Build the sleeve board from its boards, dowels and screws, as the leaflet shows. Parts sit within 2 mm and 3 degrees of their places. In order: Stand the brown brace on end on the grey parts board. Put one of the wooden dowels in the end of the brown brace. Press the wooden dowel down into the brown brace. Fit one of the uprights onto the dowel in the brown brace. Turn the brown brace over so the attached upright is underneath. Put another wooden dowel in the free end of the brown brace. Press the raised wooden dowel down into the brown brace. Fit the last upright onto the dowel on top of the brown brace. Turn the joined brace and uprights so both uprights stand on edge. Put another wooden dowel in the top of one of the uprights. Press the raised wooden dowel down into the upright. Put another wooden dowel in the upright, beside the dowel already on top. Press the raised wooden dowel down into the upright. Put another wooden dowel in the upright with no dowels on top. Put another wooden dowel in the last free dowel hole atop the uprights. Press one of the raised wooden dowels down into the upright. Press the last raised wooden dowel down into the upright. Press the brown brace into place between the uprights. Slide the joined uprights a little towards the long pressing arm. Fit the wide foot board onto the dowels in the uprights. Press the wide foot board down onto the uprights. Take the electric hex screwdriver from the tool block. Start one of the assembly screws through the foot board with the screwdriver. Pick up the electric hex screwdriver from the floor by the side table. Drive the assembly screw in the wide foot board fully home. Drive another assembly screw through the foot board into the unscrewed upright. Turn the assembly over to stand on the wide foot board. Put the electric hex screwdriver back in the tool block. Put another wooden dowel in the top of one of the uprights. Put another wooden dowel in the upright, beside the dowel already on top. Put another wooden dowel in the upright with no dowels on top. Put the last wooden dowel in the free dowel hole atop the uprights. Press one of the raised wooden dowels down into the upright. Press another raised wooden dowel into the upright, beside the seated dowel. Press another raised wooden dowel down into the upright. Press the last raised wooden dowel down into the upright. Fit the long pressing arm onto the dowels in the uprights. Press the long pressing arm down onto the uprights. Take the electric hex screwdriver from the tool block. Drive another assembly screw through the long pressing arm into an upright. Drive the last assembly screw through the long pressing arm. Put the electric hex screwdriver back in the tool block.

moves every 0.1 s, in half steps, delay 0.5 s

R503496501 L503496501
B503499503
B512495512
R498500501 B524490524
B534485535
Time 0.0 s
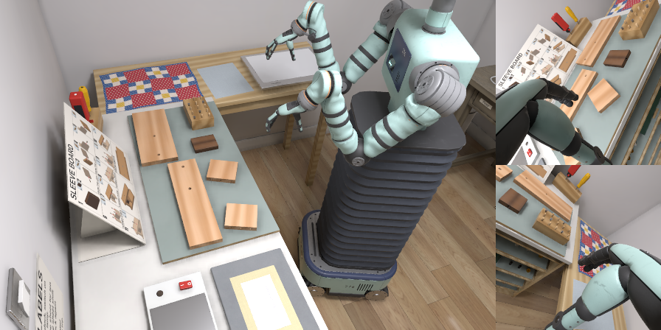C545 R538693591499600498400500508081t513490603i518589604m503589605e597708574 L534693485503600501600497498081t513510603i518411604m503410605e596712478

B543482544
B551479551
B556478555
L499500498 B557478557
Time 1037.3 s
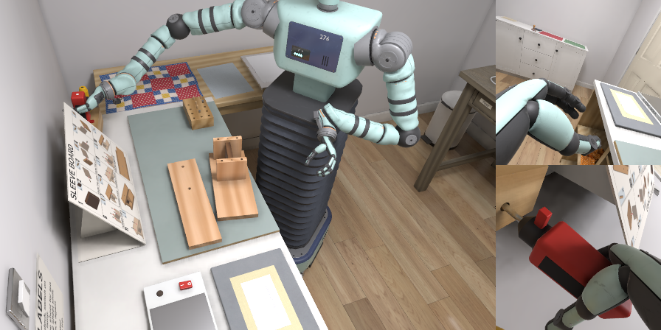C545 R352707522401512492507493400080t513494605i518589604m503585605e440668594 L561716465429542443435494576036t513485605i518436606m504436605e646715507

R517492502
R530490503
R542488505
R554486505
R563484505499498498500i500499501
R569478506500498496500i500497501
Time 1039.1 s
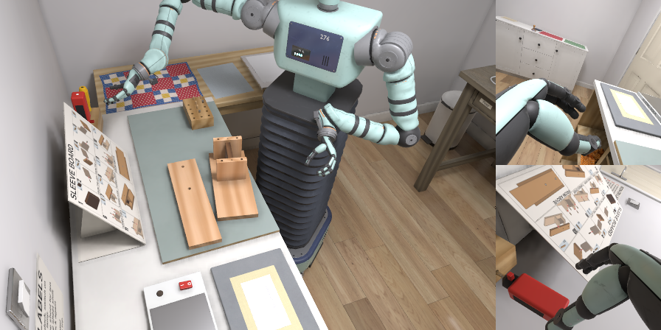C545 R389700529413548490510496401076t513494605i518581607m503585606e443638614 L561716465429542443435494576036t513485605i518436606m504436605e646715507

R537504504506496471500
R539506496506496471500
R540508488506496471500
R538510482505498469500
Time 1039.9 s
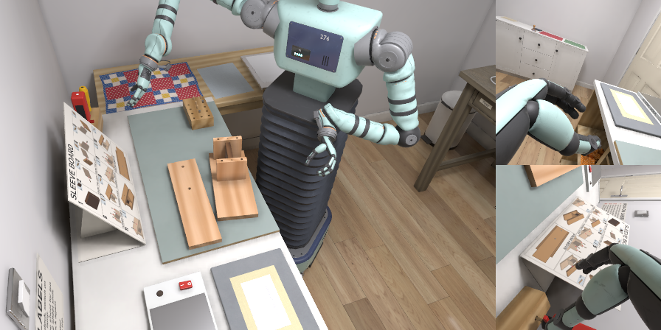C545 R404705531441580492514500401077t513494605i518581607m503585606e446628615 L561716465429542443435494576036t513485605i518436606m504436605e646715507

R538514478505496469500
R540514477503496470500
R538512478504496472500
R535510480505498474500
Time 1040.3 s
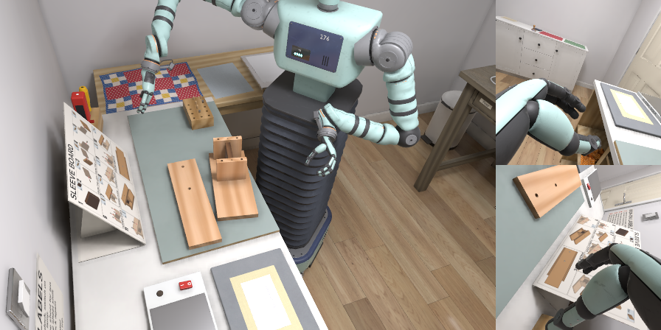C545 R413709527460592494516501401077t513494605i518582606m503585606e443631611 L561716465429542443435494576036t513485605i518436606m504436605e646715507

R531506482503498477500
R524504486503498482500
R518504492502498487500
R513502495500500493500e498502492
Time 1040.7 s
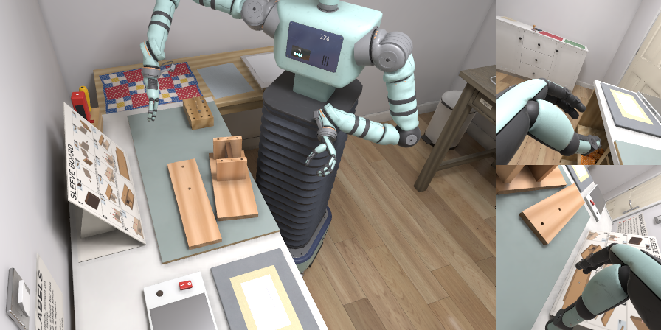C545 R422714521485599498520501402077t513494605i518582606m503585606e441637607 L561716465429542443435494576036t513485605i518436606m504436605e646715507

R508500498501500495500
hold
hold
R503496501
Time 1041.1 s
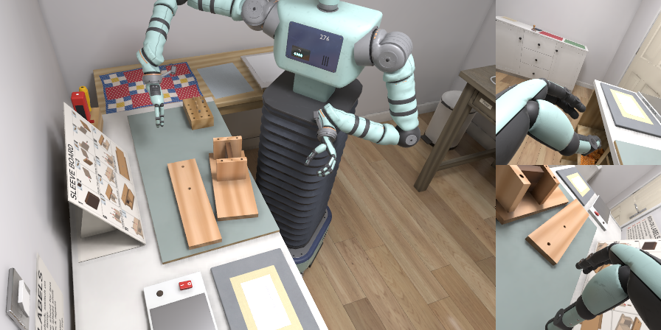C545 R428716518499600500521500402077t513494605i518582606m503585606e439641604 L561716465429542443435494576036t513485605i518436606m504436605e646715507

hold
hold
R503498501
hold
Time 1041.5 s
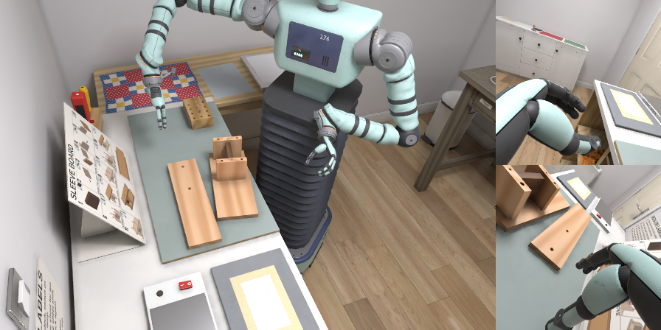C545 R429717518502600501522500402077t513494605i518582606m503585606e439641603 L561716465429542443435494576036t513485605i518436606m504436605e646715507

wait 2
L502496499498500501500
L498488497495502503500
L492472491486504508500e500498496
L485452483477506511500e499498494
L479434480467510515500e497498488
L472418484457516521500e499496482
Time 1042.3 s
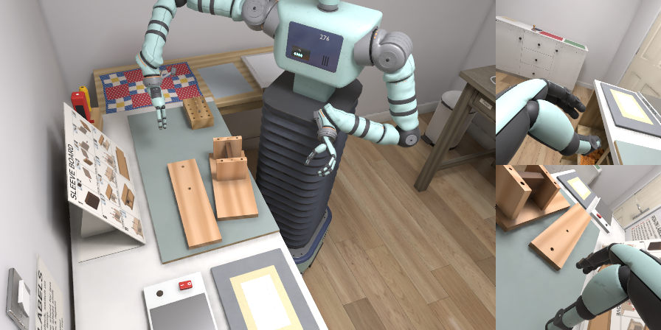C545 R429717518502600501522500402077t513494605i518583606m503585606e439641603 L561716465429541443435494576036t513485605i518436606m504436605e646715507

L466404490450522525500e499496478
L460392503445530525500e498494473
L454388520440538524500e497490472
L452392540437546519500e498488469
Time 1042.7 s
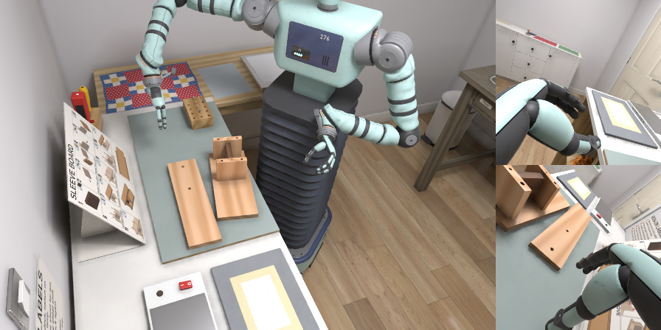C545 R429717518502600501522500402077t513494605i518583606m503585606e439641603 L557706462423526441440503580036t513485605i518436606m504436605e645715505

L449402560435552512500e496488465
L447422575437558502500e495486464
L447450584438562490500e496484461
L449482588443560478500e496482461
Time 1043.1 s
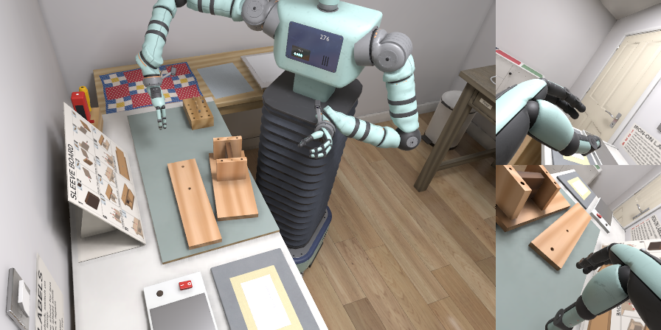C545 R429717518502600501522500402077t513494605i518583606m503585606e439641603 L549686462412494453453524585036t513485605i518436606m504436605e644714500

L454514580448554463500e494482462
L460540565453548451500e496480461
L469564542458536441500
L479578515463522433500e495478464
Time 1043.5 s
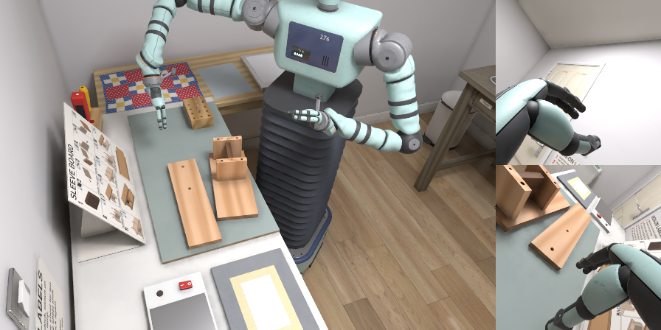C545 R429717518502600501522500402077t513494605i518583606m503585606e439641603 L534666480402479506490566574036t513485605i518436606m504436605e642711493

L488584488468510433500e495478464
R503496501 L497582460472494433500e493480469
L508574442474482436500
L518562427478474443500e493484476
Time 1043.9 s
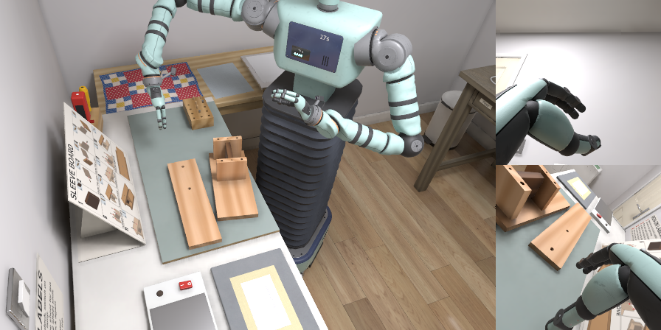C545 R429717518502600501522500402077t513494605i518583606m503585606e439641603 L525673494409514538532582547036t513485605i518436606m504436605e640709487

L525548420481470451500
L529536423480468458500
L531524433482468466500
L529514443487470473500e493494488
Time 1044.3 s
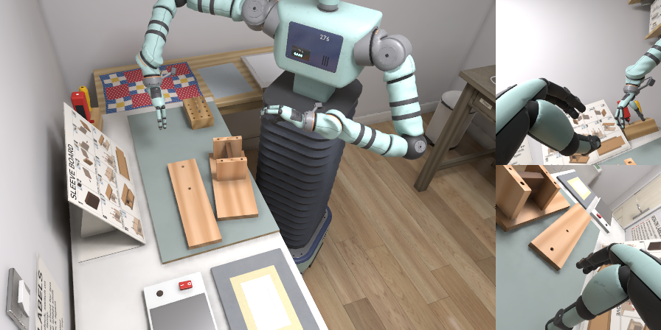C545 R429717518502600501522500402077t513494605i518583606m503585606e439641603 L522694490430564532572564529036t513485605i518436606m504436605e639705481

L526506457488476479500
L521502469491482484500
L514500480495488491500
L508498493
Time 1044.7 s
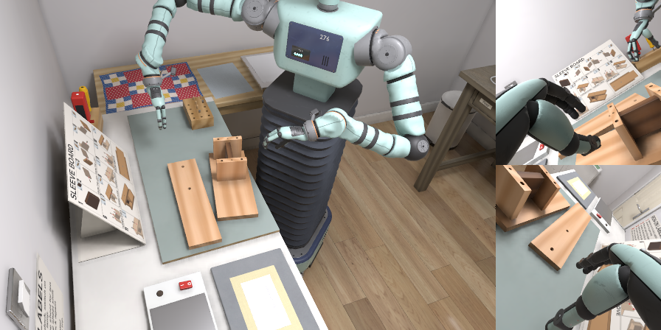C545 R429717518502600501522500402077t513494605i518583606m503585606e439641603 L527705472453588507582541540036t513485605i518436606m504436605e638703477

L504498500
hold
hold
B500501499
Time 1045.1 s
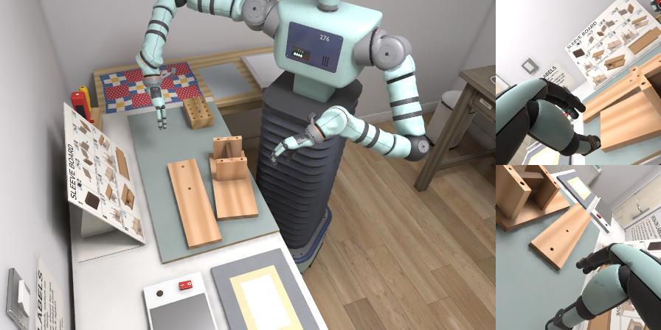C545 R429717518502600501522500402077t513494605i518583606m503585606e439641603 L532707463465594494580533551036t513485605i518436606m504436605e637702475

B501504493
B503509481
L504498500500500500500 B505516469
B507522458
B508527448
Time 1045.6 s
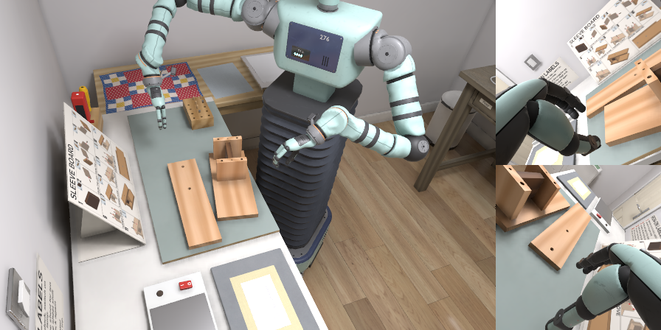C545 R429717518502600501522500402077t513494605i518583606m503585606e439641603 L532707462466594493579533551036t513485605i518436606m504436605e637702475

B510531439
B511534433
B512537429
B513538426
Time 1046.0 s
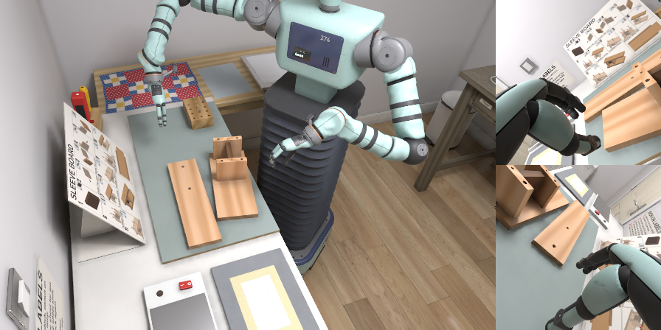C545 R430717526502600500513500401077t513494605i518583606m503585606e448641609 L528707461466594496584532544036t513485605i518436606m504436605e634702464

B513538426
B512537428
B512535432
B511532438
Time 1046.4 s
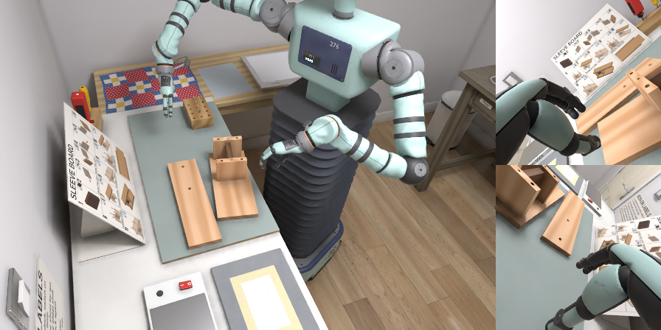C545 R437717542502600500492500400077t513494605i518583606m503585606e471641620 L519707458466594503591532526036t513485605i518436606m504436605e623702440

B509527446
B507522456
B505517467
B503511478
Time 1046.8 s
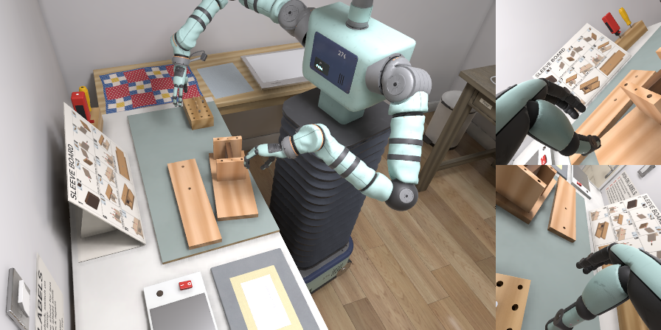C545 R445717555502600500473500404077t513494605i518583606m503585606e498641626 L510708458467594510594532508036t513485605i518436606m504436605e606702417

B501505490
hold
hold
hold
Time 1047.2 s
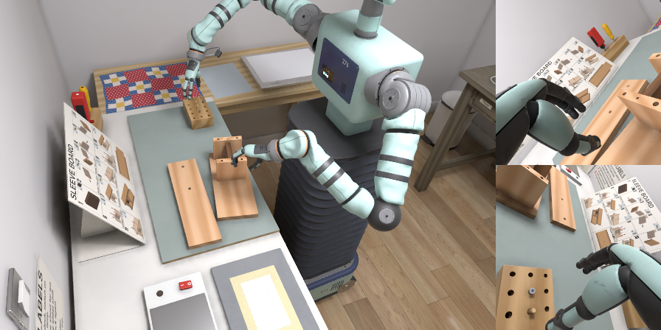C545 R454717565502600500458501409077t513494605i518583606m503585606e515641627 L502708458469594515594532493036t513485605i518436606m504436605e593702405

hold
hold
hold
hold
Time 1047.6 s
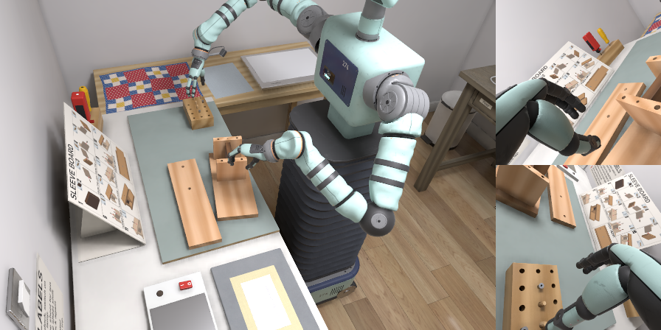C545 R456717567502600500456500410077t513494605i518583606m503585606e517641627 L501707459469594516594532490036t513485605i518436606m504436605e591702403

hold
hold
Ri500502499
Rt500498500i501504499m501501500
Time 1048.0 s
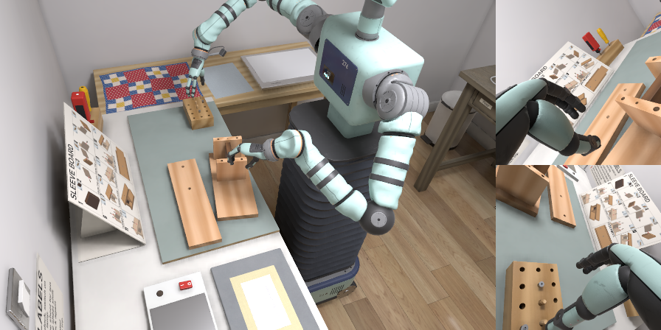C545 R456717567502600500456500410077t513494605i518583606m503585606e517641627 L501707459469594516594532490036t513485605i518436606m504436605e591702404

Rt500497499i502505499m501503500
Rt500496499i502506498m502504500
Rm502504500
hold
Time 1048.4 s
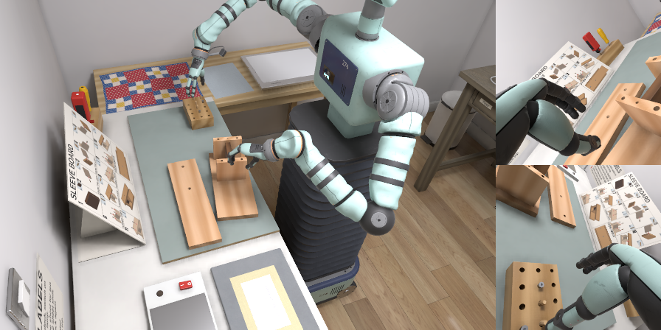C545 R456717567502600499456500410077t513494605i518583606m503585606e517641627 L501707459469594516594532490036t513485605i518436606m504436605e591702404

hold
hold
R502500499t500502501i501499500m500498500
R502506499t500507501i501494500m500492500
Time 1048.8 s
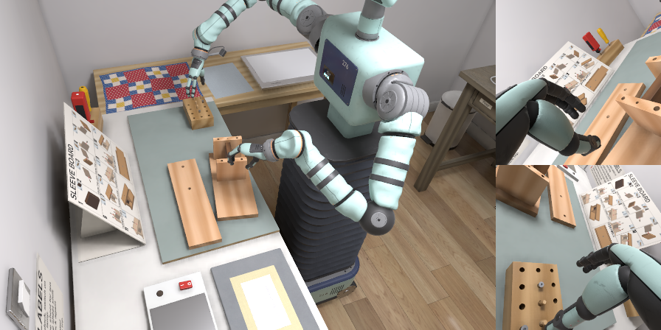C545 R456717567502600499456500410081t513491604i519586605m505588606e517641627 L501707459469594516594532490036t513485605i518436606m504436605e591702404

R502514499t500512501i500490500m500488500
R502522499t500512501i500492499m500489500
R500526500i500492499m500489499
R500524500t500506499i500490500m500488500
R500524500t500503498i500488500m500488500
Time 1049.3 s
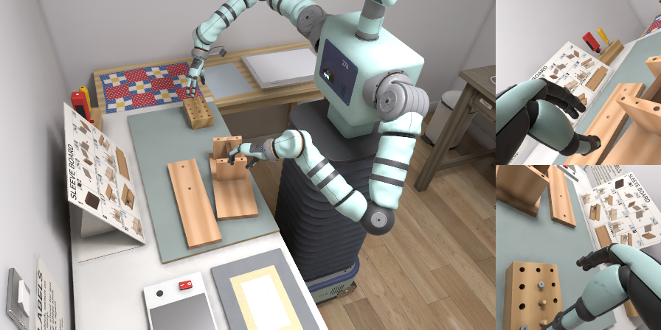C545 R455718567502600499456500410081t513491604i520584606m506589606e517642627 L501707459469594516594532490036t513485605i518436606m504436605e591702404

R502526499498502501500t500506499i500488500m500488500
R503526501t500510500i500488500m500488500
R504524500t500511500i500495500m500489500
R504516500t500511500i500494500m500495500
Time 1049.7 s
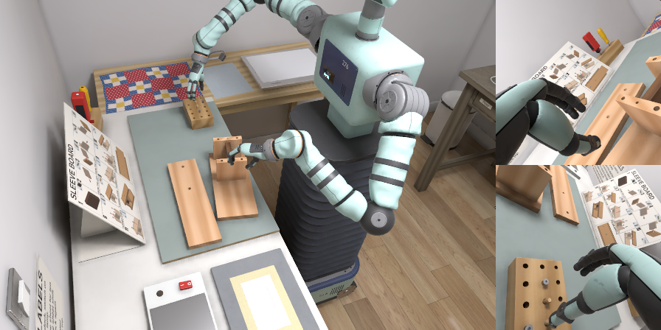C545 R455724567502600499456500410055t513504605i520572605m506573605e515645626 L501707459469594516594532490036t513485605i518436606m504436605e591702404

R502508499t500511500i500496500m500496500
R502504499t500504499i500495499m500496499
R502504499t502519494i499488496m499488495
R503508501t500503500i500499500m500499500
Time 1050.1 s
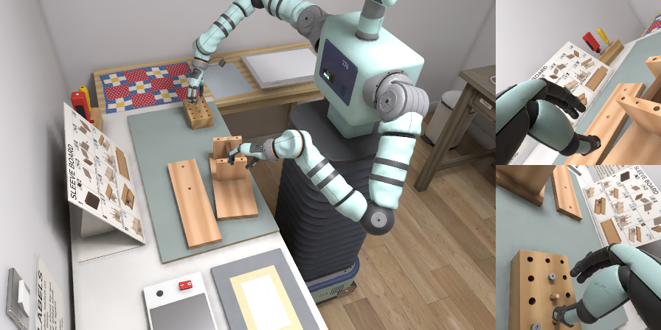C545 R455730567502600498455499411036t513511605i520559606m506560605e515650626 L501707459469594516594532490036t513485605i518436606m504436605e591702404

R504512500t501513496i499495498m500495498
R503514501t499493503i501506502m500506503
R503514501t499496501
R503510498m500505502
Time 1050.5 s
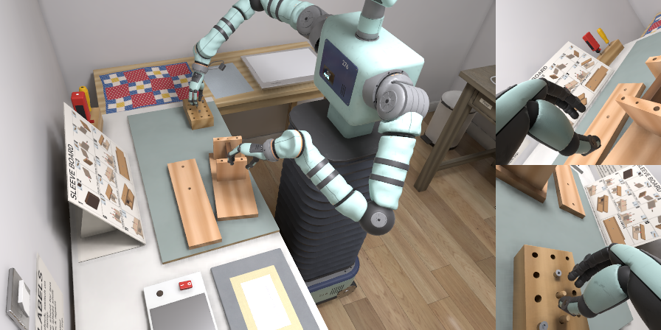C545 R455733567502600499455500411019t513522604i520554605m506553605e514651625 L501707459469594516594532490036t513485605i518436606m504436605e591702404

R503506498t500497501
hold
hold
Rt500503500i500497500m500497500
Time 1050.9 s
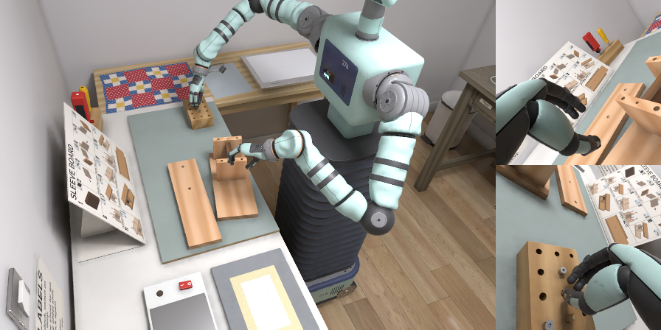C545 R455736568502600498455499411009t513529603i520551604m505551604e514654625 L501707459469594516594532490036t513485605i518436606m504436605e591702404

R502496503t500505500i500495500m500495500
Ri500495500m500495500
Rt500505500i500494500m500495500
Rt500505500i500494500m500495500
Ri500494500m500495500
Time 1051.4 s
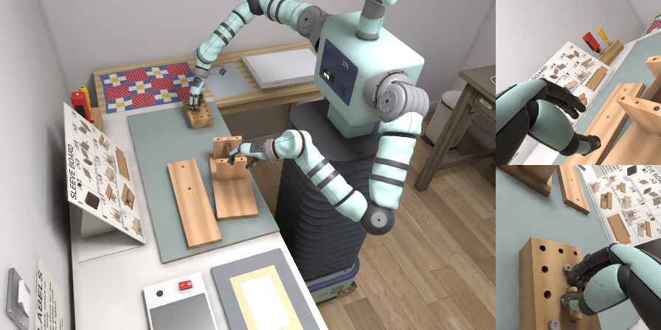C545 R455738567502600499455500411016t513525605i520554605m505554605e514654625 L501707459469594516594532490036t513485605i518436606m504436605e591702404

R503498498t500505500i499494500m500494500
Rt500503499i499498499m500499499
Rt501507497i499497498m500498498
hold
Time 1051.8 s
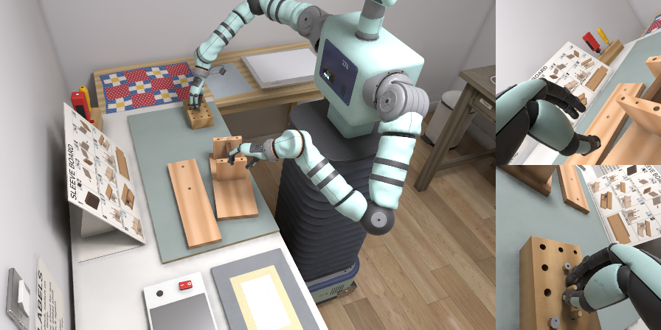C545 R455738568502600499455499411006t513530605i521548606m505548606e514654625 L501707459469594516594532490036t513485605i518436606m504436605e591702404

Rt501508497i499495498m500496498
R502496499i499495499
R502492499
R502486499
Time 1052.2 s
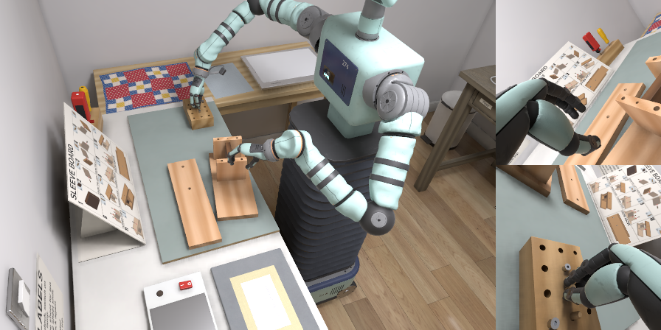C545 R455738568502600499455500411000t513532605i520545606m505545605e514654625 L501707459469594516594532490036t513485605i518436606m504436605e591702404

R503478498
R503472498
R503470498
R506466494
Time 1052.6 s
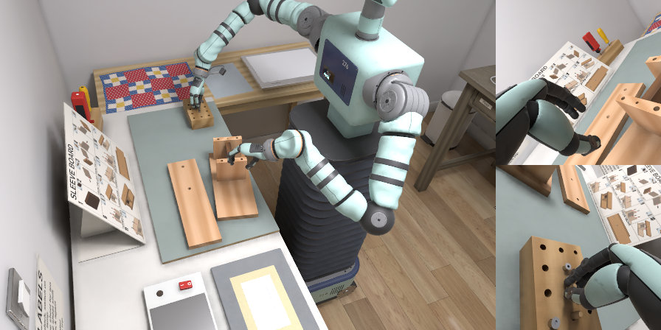C545 R455738568502600499455500411000t513533604i521544606m506545605e514654625 L501707459469594516594532490036t513485605i518436606m504436605e591702404

R511458475
R516452451
R521456432
R525462425e478482483
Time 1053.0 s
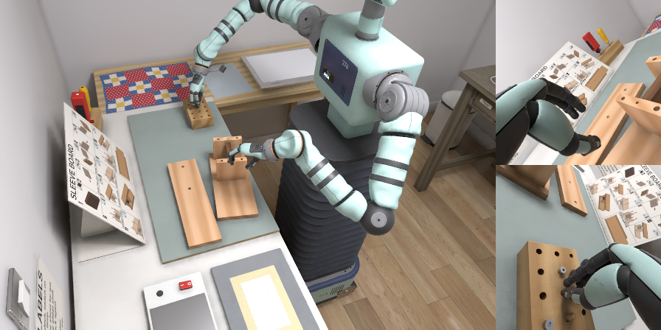C545 R455733568502600499455500411000t513533604i521544606m506545605e515651626 L501707459469594516594532490036t513485605i518436606m504436605e591702404

R525462420
R525462420
R526466422
R528470421
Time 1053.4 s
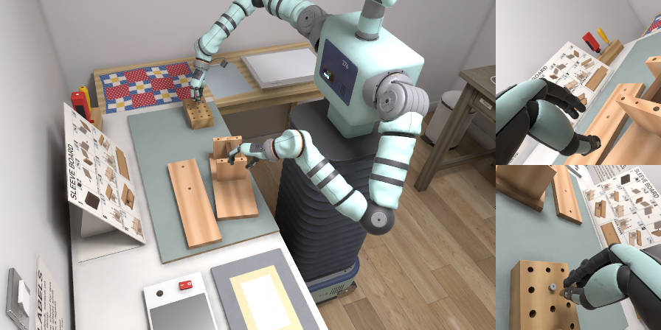C545 R458725561502600499455500411000t513533604i521544606m506545605e514646625 L501707459469594515594532490036t513485605i518436606m504436605e591702404

R529478418
R529488416
R529494416
R530494417
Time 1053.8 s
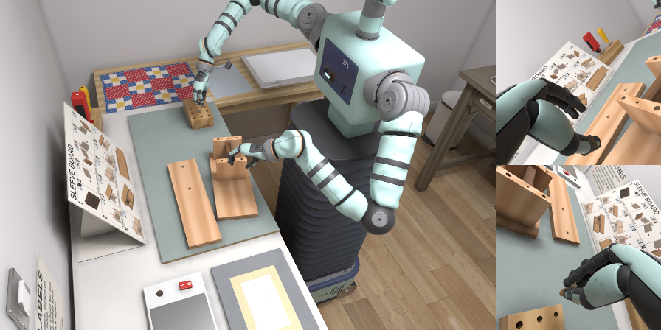C545 R463717543502600499455500411000t513533604i521544606m506544605e508644620 L501708459469594515594532490036t513485605i518436606m504436605e591701404

R532494416
R532494416
R530496417
R530496417
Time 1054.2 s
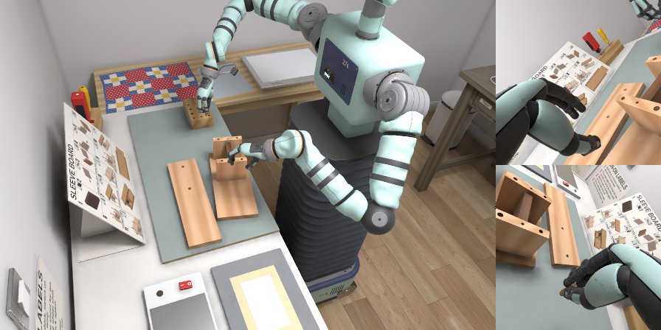C545 R469714525502600499455500411000t513533604i521544606m506544605e500649611 L501707459469594515594532490036t513485605i518436606m504436605e591701404

R531494415
R531496415
R530506420
R527516428
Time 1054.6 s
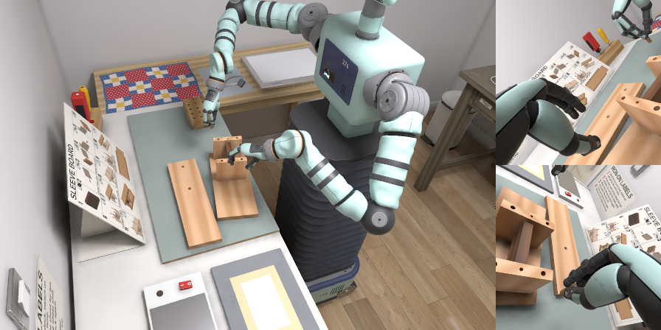C545 R475713506502600499455500411000t513534604i521544606m506544605e492656596 L501707459469594515594532490036t513485605i518436606m504436605e591701404

R519516449
R512512472
R507504489
hold
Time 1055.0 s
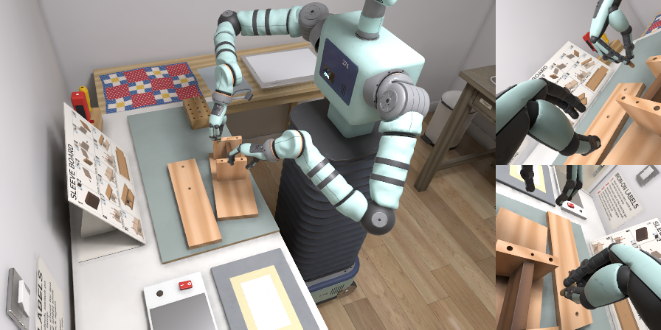C545 R482713487502600499455500411000t513534604i521544606m506544605e487661578 L501707459469594516594532490036t513485605i518436606m504436605e591701404

R501498502
hold
hold
R499498503
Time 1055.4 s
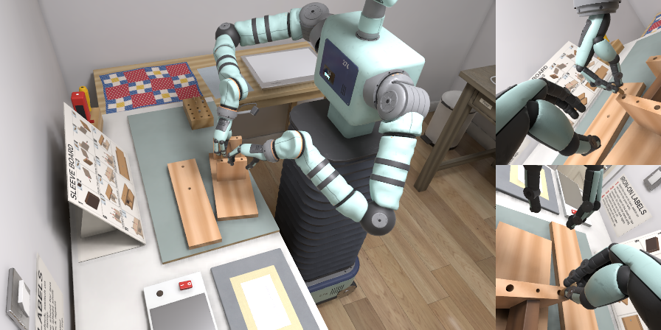C545 R485717477502600499455500411000t513534604i521544606m506544605e487664570 L501707459469594516594532490036t513485605i518436606m504436605e591701404

R495500503
hold
R499500503
R502502503
R504504502
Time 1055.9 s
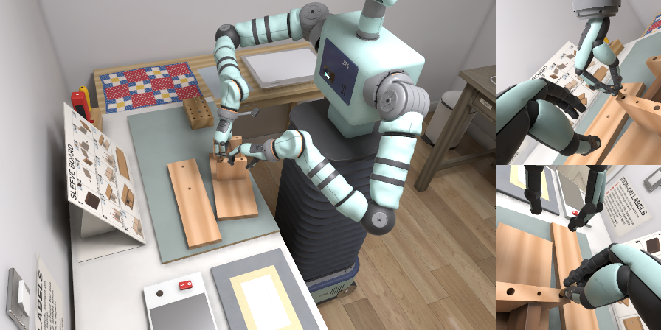C545 R485717477502600499455500411000t513534604i521544606m506544605e487665570 L501707459469594516594532490036t513485605i518436606m504436605e592701404

R503504501
R501504502
R501502502
hold
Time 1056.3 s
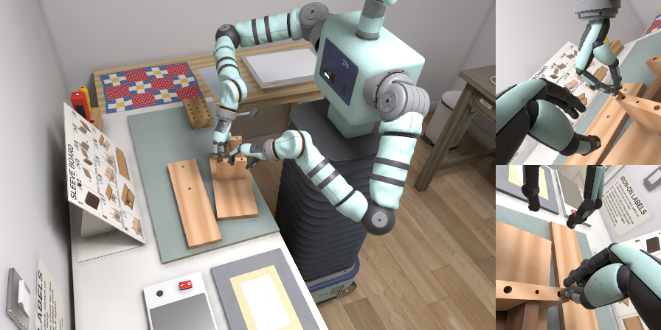C545 R484718477502600499455500411000t513534604i521544606m506544605e487665571 L501707459469594516594532490036t513485605i518436606m504436605e592701404

hold
hold
hold
R502498503
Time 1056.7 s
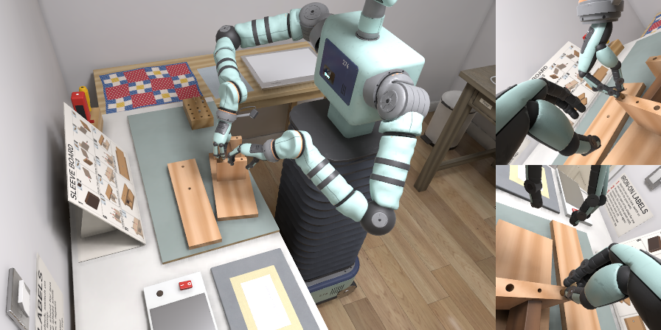C545 R484719477502600499455500411000t513534604i521544606m506544605e487666571 L501707459469594516594532490036t513485605i518436606m504436605e591701404

hold
hold
hold
R503502501
R504504500
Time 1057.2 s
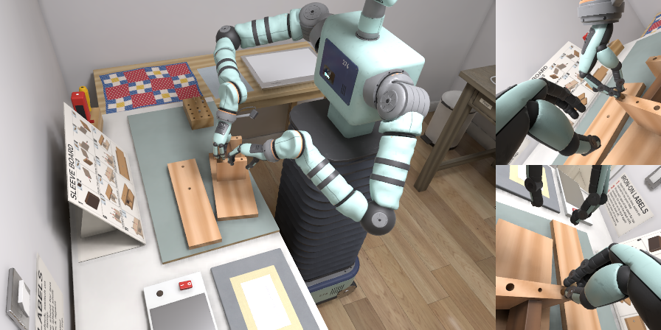C545 R484719477502600499455500411000t513533604i521543606m506543604e488666571 L501707459469594516594532490036t513485605i518436606m504436605e591701404

hold
hold
hold
R503498501
hold
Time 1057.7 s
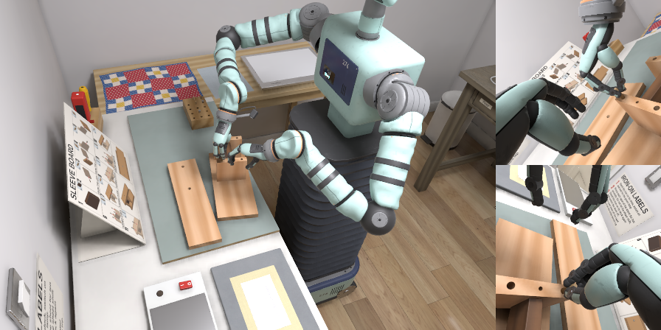C545 R484720477502600499455499411000t513534604i521543605m506543604e488666571 L501707459469594516594532490036t513485605i518436606m504436605e591701404

hold
hold
R503498501
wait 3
Ri498497499
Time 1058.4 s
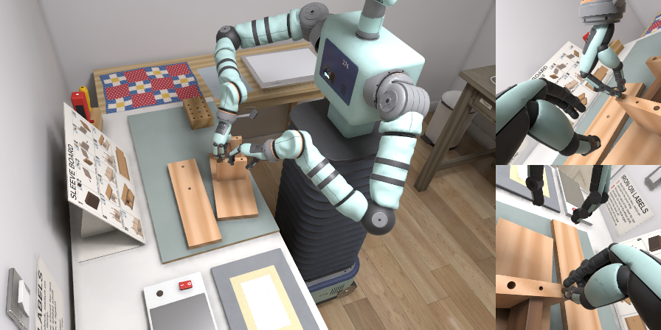C545 R484720477502600499455499411000t513534604i521543605m506543604e488666571 L501707459469594516594532490036t513485605i518436606m504436605e591701404

Rt500502499i499501499m500502500
Rt500495500i500507500m500507501
Rt500491501i501511500m500511501
Rt500491501m500511501
Ri499506500m500508501
R501496502i499502500m500503500
Rt500499500m500500501
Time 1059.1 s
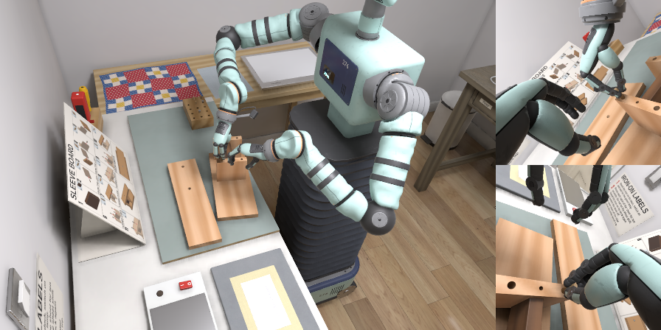C545 R484720477502600499455500411000t513533604i520545605m505544604e488666571 L501707459469594516594532490036t513485605i518436606m504436605e592701404

Rm500499500
hold
R503494501
R503486501
